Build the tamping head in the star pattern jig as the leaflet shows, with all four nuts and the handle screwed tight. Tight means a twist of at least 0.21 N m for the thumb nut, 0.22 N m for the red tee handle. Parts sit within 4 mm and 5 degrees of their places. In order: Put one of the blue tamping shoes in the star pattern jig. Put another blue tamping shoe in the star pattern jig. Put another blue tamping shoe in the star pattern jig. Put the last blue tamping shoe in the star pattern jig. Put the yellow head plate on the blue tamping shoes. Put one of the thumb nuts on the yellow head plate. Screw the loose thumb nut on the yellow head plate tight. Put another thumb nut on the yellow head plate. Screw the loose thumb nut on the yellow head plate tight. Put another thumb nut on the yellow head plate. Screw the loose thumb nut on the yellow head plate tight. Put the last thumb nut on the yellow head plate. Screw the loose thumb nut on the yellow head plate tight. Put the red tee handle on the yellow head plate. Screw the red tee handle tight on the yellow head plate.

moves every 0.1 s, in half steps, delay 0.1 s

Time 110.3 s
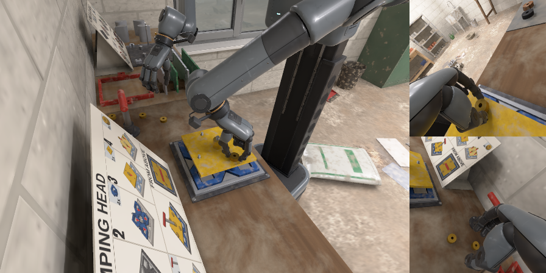C542 R464604436502600501446502416045t517516624i526578625m506578625r485578621e490526541 L524616362500600499402500519010t517473623i525437625m506455564r487458557e570517370

L495500504501410502500t501501500i500499500
L497500502501394502500t501502500i500499500
L497500500501392502500t501502500i500498500
L498500497500392500500t500504500i500497500
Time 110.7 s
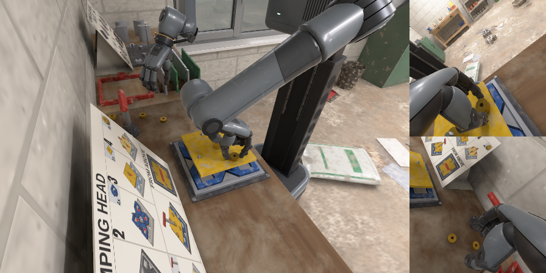C542 R464604436502600501446502416045t517516624i526578625m506578625r485578621e490526541 L524615362500600499412499453015t517475623i525434625m506455564r487458557e573525367

L498502497500394500500t500503500
L498500497501392502500t500502500i500497500m500500502r500501501
L499500496500392503500t500499500m500501505r500501505e580486447
L499500496500394503500t500499500m500502507
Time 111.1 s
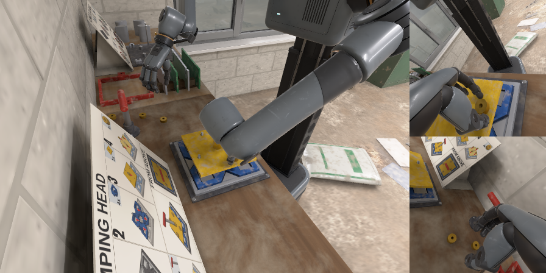C542 R464604436502600501446502416045t517516624i526578625m506578625r485578621e490526541 L524616361502600499465500406019t517478623i526431625m506455564r487458557e585528358

L500498497501394502500m500501507r500501506
L500498497501392502500m500500506r500501505
L502498496500392503500r500501504e589466473
L503498498500392503500
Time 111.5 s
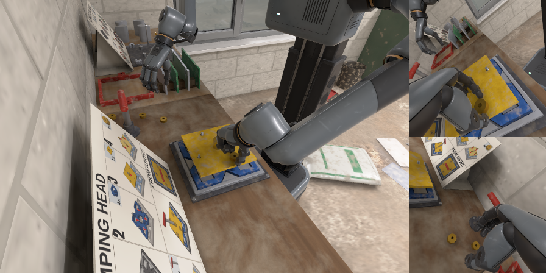C542 R464604436502600501446502416045t517516624i526578625m506578625r485578621e490526541 L525616360502600500553499415018t517477623i526430625m506456573r487460565e604523349

L503498500500392503500m500500501r500500501
L501500502500392503500m500500501
L501500504500392503500
L498496504500392503500e434410527
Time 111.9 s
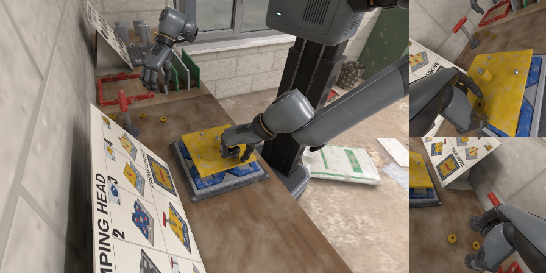C542 R464603436502600501446502416045t517516624i526578625m506578625r485578621e490526541 L526616361501600502598499482018t517477623i526430625m506456575r487460566e615513347

L499496498498392501500e434438527
L506498495497392500500e462488513
L512502498496392498500e479534499
L511504501496394495500t500499500e482566494
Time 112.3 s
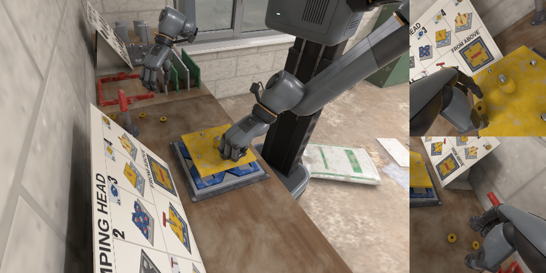C542 R464604436502600501445502416045t517516624i526578625m506578625r485578621e490526541 L525615361498600503580500560019t517478623i526430625m506456575r487460566e604502351

L508502504498394497500
L507500505498392497500
L503500508498400497500e439534523
L502500509498440497500e460520517
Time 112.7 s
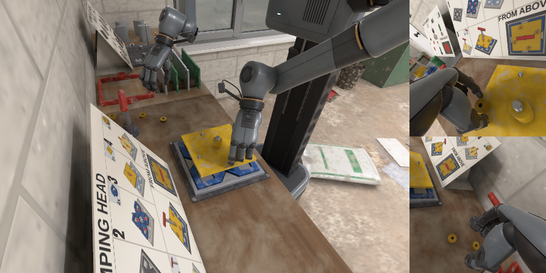C542 R464604436502600501446502416045t517516624i526578625m506578625r485578621e490526541 L525616362498600502511498599018t517478623i526430625m506456575r487460566e597514352

L501496504498480497500e482504506
hold
hold
hold
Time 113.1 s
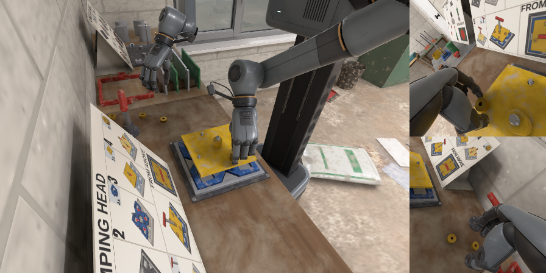C542 R464603436502600501446501416045t517516624i526578625m506578625r485578621e490525541 L525615363499600501493499600018t517478623i526430625m506456575r487460566e591516354

hold
L497498500
L498498497
L499498498
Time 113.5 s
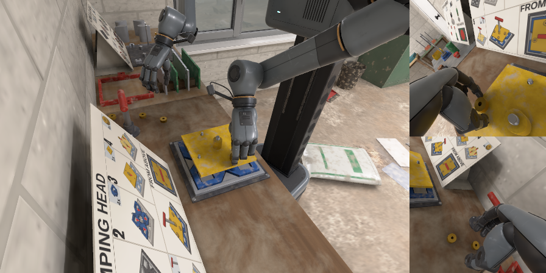C542 R464604436502600501446502416045t517516624i526578625m506578625r485578621e490525541 L525615362499600500493500600018t517478623i526430625m506456575r487460566e591516354

hold
hold
hold
L500500500500504500500t500495500i500506500
L502500499500510500500t500490500
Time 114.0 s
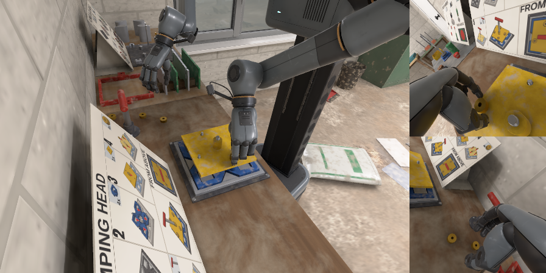C542 R464604436502600501446502416045t517516624i526578625m506578625r485578621e490525541 L525615362499600500494500600018t517477623i526430625m506456575r487460566e591516354

L502498499500518500500t500496500i500506500
L500498500500532500500t500496500i500501500
L500500497500562500500t500496499i499508498m500500499e536478484
L499500496501590502500t501488497i499515495m500500497r500500497
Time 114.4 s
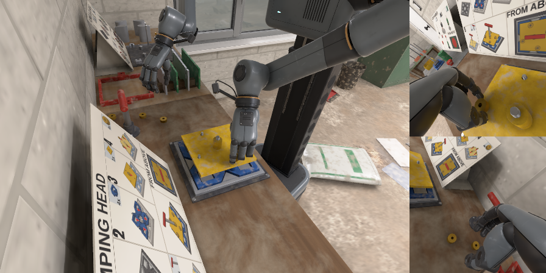C542 R464604436502600501446502416045t517516624i526578625m506578625r485578621e490525541 L525615362499600500515500599011t517473624i525433626m506456575r487460566e594515353

L500502497501604502500t501482494i498520493
L500502497500606500500i499517494m500500497r500500497
L500500497500606500500t502481494i499518494m500500497r500500497
L499500496501606502500m500500497r500500497
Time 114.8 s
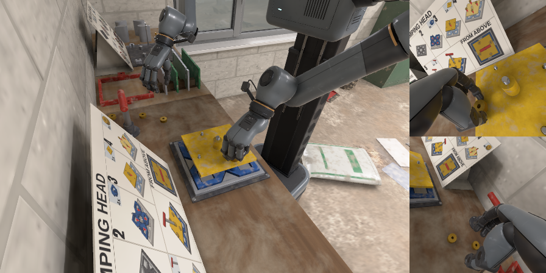C542 R464604436502600501446502416045t517516624i526578625m506578625r485578621e490525540 L525615362500600501580499560009t516472623i525437625m506456571r487460563e607510349

L496500495501604502500m500500497
L496500495501604502500m500500497r500500497
L495500497501606502500
L495500497502606499500m500500497r500499497
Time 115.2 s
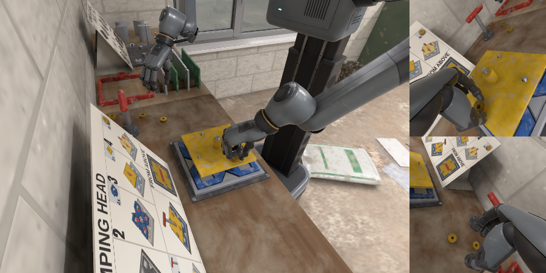C542 R464603436502600501446501416045t517516624i526578625m506578625r485578621e490525540 L526615361500600500599500484009t516472623i525438625m506456568r487460560e614509347

L493500498502606499500e449520510
L492500499500606500500
L493498501500604500500i499515494m500499498r500499499
L491500502500606500500
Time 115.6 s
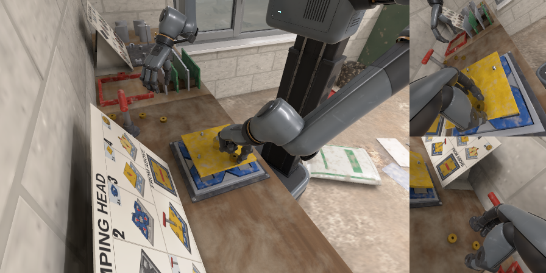C542 R464603436502600501446501416045t517516624i526578625m506578625r485578621e490525540 L525615360501600500557499418009t516473623i525438625m506456565r487459557e604513349

L490500503500606500500
R498502501 L491498505500606500500e421548542
L492500506499606498500e425544547
L493500508499606498500e427530553
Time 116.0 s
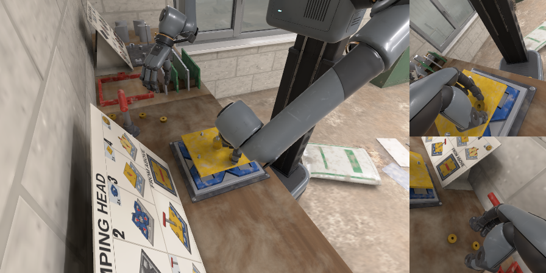C542 R464603436502600501446502416045t517516624i526578625m506578625r485578621e490525540 L525615360500600499490499401009t517472623i525438624m506455564r487458557e588521356

L495498509499604498500e437522550
L495498509502606499500
L496500511500606500500
L499500511500604500500
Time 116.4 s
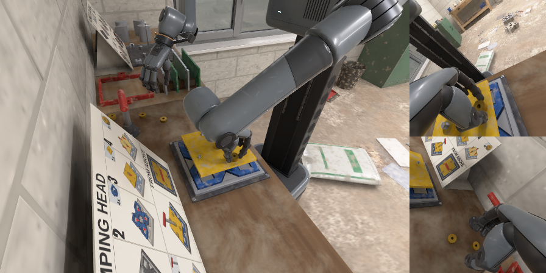C542 R464604436502600501446502416045t517516624i526578625m506578625r485578621e490525541 L524616360500600499415499447009t517472623i525438624m506455564r487458557e574525366

L500498510500604500500e479466519
L500498510499600498500
L500500510500564500500
hold
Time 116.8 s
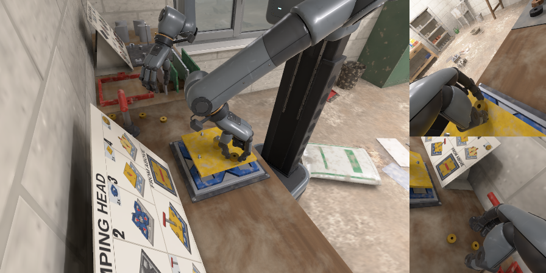C542 R464604436502600501446502416045t517516624i526578625m506578625r485578621e490524540 L523615361499600499401500517009t519472623i525437625m506455564r487458557e569518370

L500498510502504499500
R500498500
hold
L501498502500500500500t498482494r500499500
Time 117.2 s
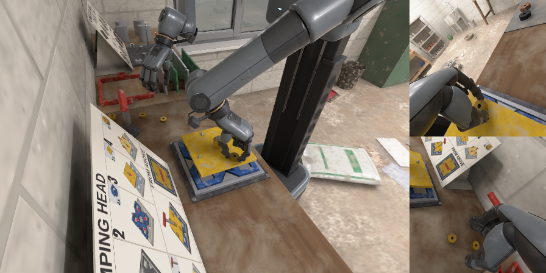C542 R464604436502600501445502416045t517516624i526578625m506578625r485578621e490524540 L523615361500600499402500521009t519472623i525437625m506455564r487458557e569516370

hold
hold
hold
hold
L502500509501494502500t499490498i499509498
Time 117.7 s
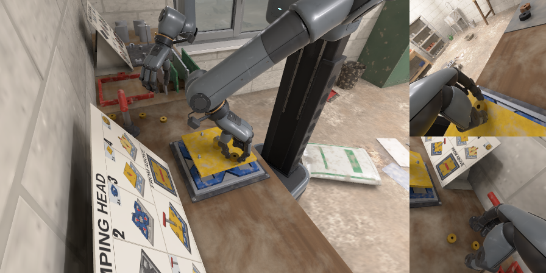C542 R463604436502600501445502416045t517516624i526578625m506578625r485578621e490524540 L523615360500600499402500521009t518472623i525438624m506455564r486457557e569517370

L503500510501484502500t500499500i500501500
L502500509500458500500t500501500i500499500
R501500502 L500500510500432500500t500501500i500498500
L498500507501420502500t500501500i500498500
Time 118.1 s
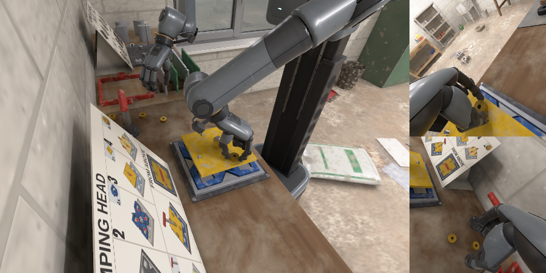C542 R464604436502600501446502416045t517516624i526578625m506578625r485578621e490524540 L524615361500600498400500498013t518475624i525436625m506455564r486457557e570519370

L497500502501418502500t500501500i500498500
R501500502 L497502500500418500500t500503499i500497499
L497502500500418500500
L499500498501418502500
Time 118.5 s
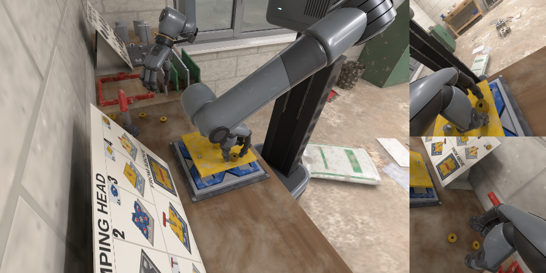C542 R464604436502600501446502416045t517516624i526578625m506578625r485578621e490524540 L524616361501600498420500439016t517477623i525433624m506455564r486457557e574526367

R500498500 L499500498501424502500i500498500m500501503r500501503
L500500497501452502500t500500501i500498501m500500506r500501505
Lm500500506r500501505
R500500500 Lm500500506r500501505
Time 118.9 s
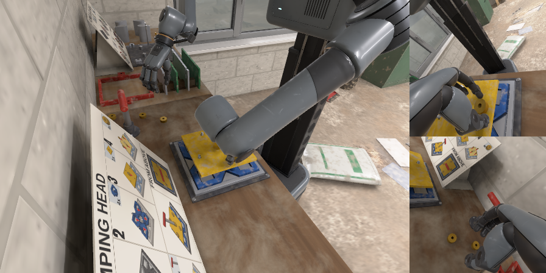C542 R464603436502600501446502416045t517516624i526578625m506578625r485578621e490524540 L524616360501600499455500411018t517478623i526430625m506456568r487458560e582528361

Lt499500500m500500505r500501505
Lm500501504r500501504
hold
L503500500
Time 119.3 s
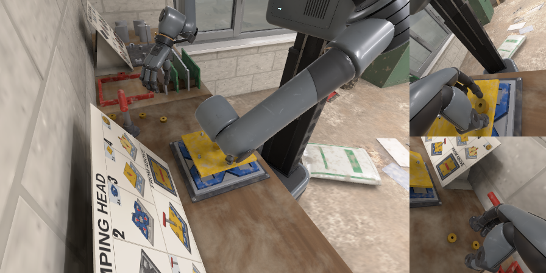C542 R464604436502600501446502416045t517516624i526578625m506578625r485578621e490524540 L524616360501600499454500411018t517478624i526430625m506456574r487459566e582528361

L503502500m500500501
hold
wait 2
Lt500495500i499505500
R500500500 L498500501
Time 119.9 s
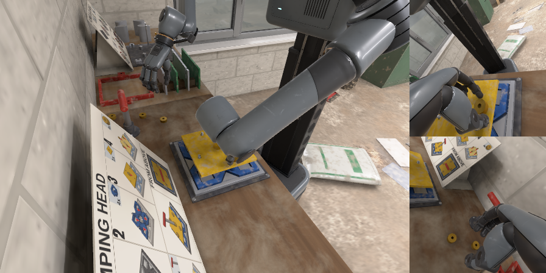C542 R464604436502600501446502416045t517516624i526578625m506578625r485578621e490524540 L524616360501600499454499411018t517478623i526430625m506456575r487460566e582528360

Li499506500
L498500501t500501500i499506500
Lt500501500i500504500
Lt501490498i499510497m500500499r500500499
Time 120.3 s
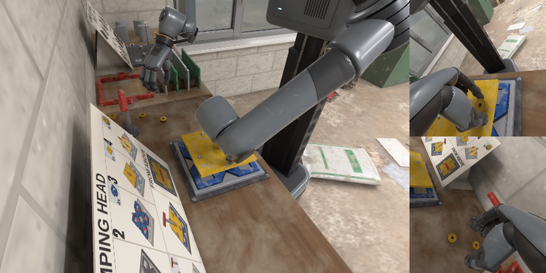C542 R464604436502600501446502416045t517516624i526578625m506578625r485578621e490524540 L524616360501600499454499411012t517474624i525435625m506456575r487459566e582528361

Lt502479494i499519492m500500497r500500497
Lt503472491i498526488
Li498525488m500500497r500500497
Lt504473491i498526488m500500497r500500497
Lm500500497
